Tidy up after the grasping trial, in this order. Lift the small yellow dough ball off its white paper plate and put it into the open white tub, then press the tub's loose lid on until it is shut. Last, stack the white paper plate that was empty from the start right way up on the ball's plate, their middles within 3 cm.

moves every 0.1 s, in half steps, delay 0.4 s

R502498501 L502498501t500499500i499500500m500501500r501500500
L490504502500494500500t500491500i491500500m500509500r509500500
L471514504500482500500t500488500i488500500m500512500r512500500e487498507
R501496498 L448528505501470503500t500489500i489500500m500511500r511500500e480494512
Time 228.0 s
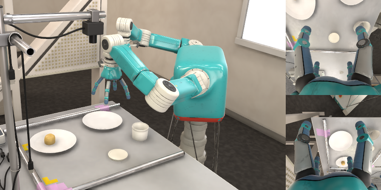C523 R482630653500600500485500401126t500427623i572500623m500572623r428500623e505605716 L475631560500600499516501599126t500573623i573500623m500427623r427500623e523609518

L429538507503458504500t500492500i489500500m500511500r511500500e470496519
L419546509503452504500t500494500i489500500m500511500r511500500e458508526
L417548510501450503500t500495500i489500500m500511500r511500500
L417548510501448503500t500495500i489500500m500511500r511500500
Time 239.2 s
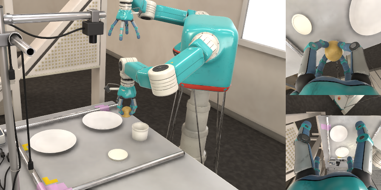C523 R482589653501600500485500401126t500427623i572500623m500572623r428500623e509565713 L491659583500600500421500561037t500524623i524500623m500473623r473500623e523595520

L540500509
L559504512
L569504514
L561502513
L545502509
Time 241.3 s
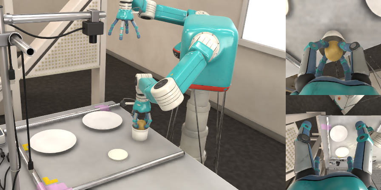C523 R482588653500600500485500401126t500427623i572500623m500572623r428500623e509565713 L509678588500600500421500561037t500524623i524500623m500473623r473500623e528609521

Li506500500r496500500
Lt500502500i503500500
hold
hold
hold
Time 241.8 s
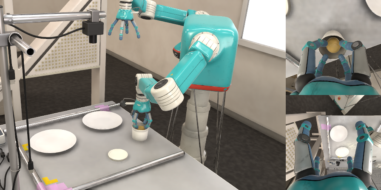C523 R482588653500600500485500401126t500427623i572500623m500572623r428500623e509565713 L509678588500600500421500561047t500530623i530500623m500470623r470500623e528609521

L497478492
L491460482t500504500i504500500m500496500r496500500
L476464454t500512500i512500500m500488500r488500500
L463478427t500520500i520500500m500480500r480500500
L453488411t500522500i523500500m500477500r477500500
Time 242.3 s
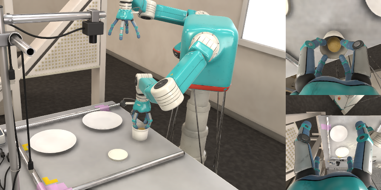C523 R482588653500600500485500401126t500427623i572500623m500572623r428500623e509565713 L509677588500600500421500561051t500532623i532500623m500468623r468500623e528609521

L450494408502500501500
L450498408
L450500408m500496499
L453508411
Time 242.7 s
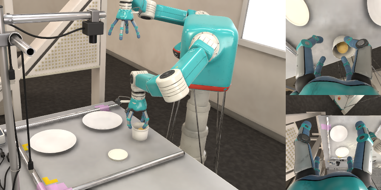C523 R482588653500600500485500401126t500427623i572500623m500572623r428500623e509565713 L503671577500600500421500561079t500547624i546500624m500455624r454500624e531598516

L459520421e506490496
L471528445500500500500e497502501
L483528471e494514504
L493516487
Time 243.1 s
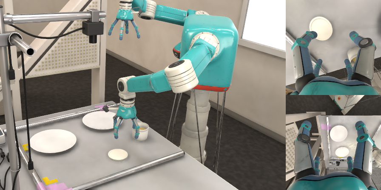C523 R482588653500600500485500401126t500427623i572500623m500572623r428500623e509565713 L491672556500600500421500561103t500558624i558500623m500442623r442500624e537587511

hold
hold
hold
L504518504
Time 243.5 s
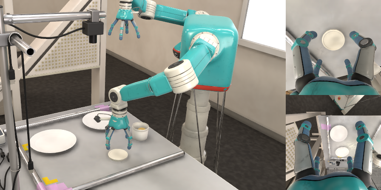C523 R482588653500600500485500401126t500427623i572500623m500572623r428500623e509565713 L486678546500600500421500561104t500558624i558500623m500441623r442500624e537588511

L506540505
L506550505
L503546504
L504540502
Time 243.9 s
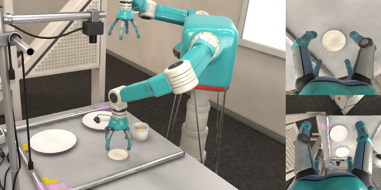C523 R482588653500600500485500401126t500427623i572500623m500572623r428500623e509565713 L486679546500600500421500561104t500558624i558500623m500441623r442500624e537588511

L502532501
L500518500
hold
Lt500495499i494500500m500506500r504500499
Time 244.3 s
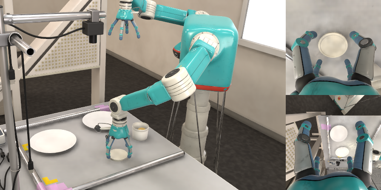C523 R482588653500600500485500401126t500427623i572500623m500572623r428500623e509565713 L487689547500600500421500561104t500558624i558500623m500441623r442500624e536595513

hold
Lr505500500
Lt500498500i493500500m500507500r506500500
Li493500501m500507501r506500501
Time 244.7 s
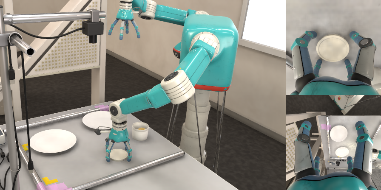C523 R482588653500600500485500401126t500427623i572500623m500572623r428500623e509565713 L487693547500600500421500561104t500558624i559500623m500441623r441500623e536599514

Lt500503501i493500501m500507501
Li493500501m500507501r506500501
Lt500503500r505500500
Lr505500500
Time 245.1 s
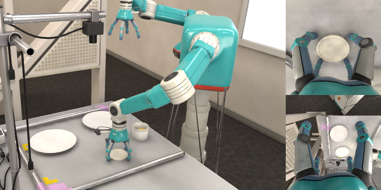C523 R482588653500600500485500401126t500427623i572500623m500572623r428500623e509565713 L487693547500600500421500561095t500553623i555500622m500445622r446500623e536599514

Li494500500m500505500r505500500
Lm500505500r505500500
Lm500505500r505500500
Li494500500m500506500r505500500
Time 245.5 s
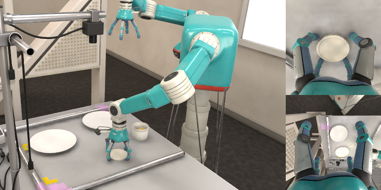C523 R482588653500600500485500401126t500427623i572500623m500572623r428500623e509565713 L487693547500600500421500561094t500556623i552500623m500449623r450500623e536598514

Lr505500500
Li499500500r501500500
Lt500493500i494500500m500506500r506500500
Lt500484500i482500499m500517499r517500498
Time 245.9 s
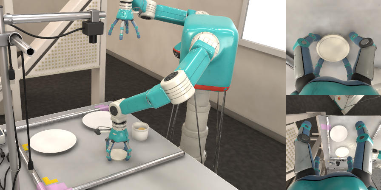C523 R482588653500600500485500401126t500427623i572500623m500572623r428500623e509565713 L486693547500600500421500561092t500556623i550500623m500451623r452500623e536599514

Lt500476497i469500494m500530494r530500493
Lt500474495i462500490m500537490r537500489
Li462500489
Lm500536489
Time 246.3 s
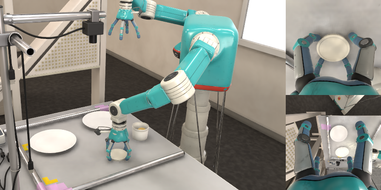C523 R482588653500600500485500401126t500427623i572500623m500572623r428500623e509565713 L487693547500600500421500561087t500553623i549500622m500452623r453500623e536599514

Lt500478496r536500489
Li462500490
hold
hold
